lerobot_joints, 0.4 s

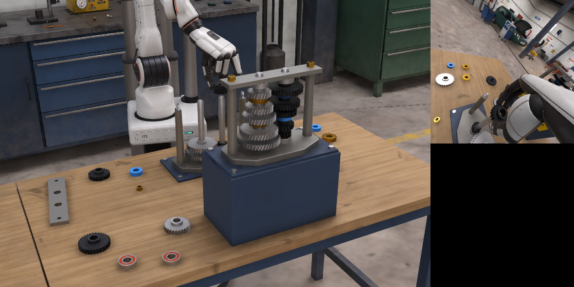R joints -13 -19 119 14 64 -73, 444 204 1067, 1 1 -100, 55 83 1, 41, tips 22 34 176, 34 95 178, 8 98 178, -14 61 80, -31 59 72. Torso joints 425. Base. Camera 2159 -73 1676, -90 13 -43, 16 99 -2
{"j1.pos": -13.4, "j2.pos": -18.6, "j3.pos": 119.1, "j4.pos": 13.7, "j5.pos": 63.6, "j6.pos": -73.0, "grip.pos": 30, "thumb_x.pos": 21.8, "thumb_y.pos": 33.8, "thumb_z.pos": 176.3, "index_x.pos": 34.0, "index_y.pos": 94.7, "index_z.pos": 177.9, "middle_x.pos": 8.2, "middle_y.pos": 97.6, "middle_z.pos": 178.1, "ring_x.pos": -14.2, "ring_y.pos": 61.3, "ring_z.pos": 79.7, "little_x.pos": -31.0, "little_y.pos": 59.5, "little_z.pos": 72.4, "t1.pos": 425.0, "forward.pos": 0.0, "left.pos": 0.0, "turn_left.pos": 0.0}

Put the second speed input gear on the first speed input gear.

{"j1.pos": -13.3, "j2.pos": -18.3, "j3.pos": 119.7, "j4.pos": 13.6, "j5.pos": 63.0, "j6.pos": -73.1, "grip.pos": 19, "thumb_x.pos": 22.9, "thumb_y.pos": 60.2, "thumb_z.pos": 169.5, "index_x.pos": 32.0, "index_y.pos": 81.9, "index_z.pos": 174.3, "middle_x.pos": 8.2, "middle_y.pos": 82.9, "middle_z.pos": 173.0, "ring_x.pos": -14.4, "ring_y.pos": 61.7, "ring_z.pos": 79.3, "little_x.pos": -30.4, "little_y.pos": 59.5, "little_z.pos": 72.5, "t1.pos": 425.2, "forward.pos": 0.2, "left.pos": 0.0, "turn_left.pos": 0.0}
